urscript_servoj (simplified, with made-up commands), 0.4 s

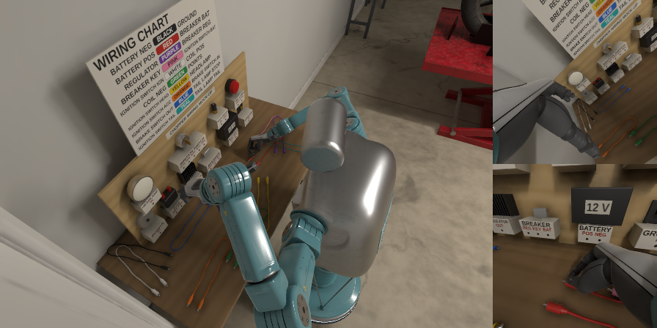R joints 69 68 -84 118 -147 28 -83, 511 -188 832, 8 64 -76, 99 -12 0, 0, tips 17 45 122, 16 54 124, 7 45 62. L joints 33 124 32 107 125 -93 32, 329 341 1283, 0 0 -100, -100 0 0, 96, tips 15 12 123, 21 -106 124, 4 -106 125. Torso joints 230. Base. Camera 13 601 1927, 35 -52 -78, -87 -49 -6
right: servoj([1.1997, 1.1788, -1.4676, 2.0653, -2.5620, 0.4939, -1.4420])
right: rq_move(255)
right: set_thumb([0.017, 0.045, 0.122])
right: set_index([0.016, 0.054, 0.124])
right: set_middle([0.007, 0.045, 0.062])
left: servoj([0.5829, 2.1630, 0.5636, 1.8631, 2.1875, -1.6181, 0.5534])
left: rq_move(0)
left: set_thumb([0.015, 0.012, 0.123])
left: set_index([0.021, -0.106, 0.124])
left: set_middle([0.004, -0.106, 0.125])
set_torso([0.230])
set_base([0.000, 0.000, 0.0000])

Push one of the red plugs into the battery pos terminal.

right: servoj([1.2186, 1.1859, -1.4669, 2.0749, -2.5305, 0.5039, -1.4602])
right: set_thumb([0.015, 0.044, 0.124])
right: set_index([0.016, 0.054, 0.126])
right: set_middle([0.007, 0.044, 0.074])
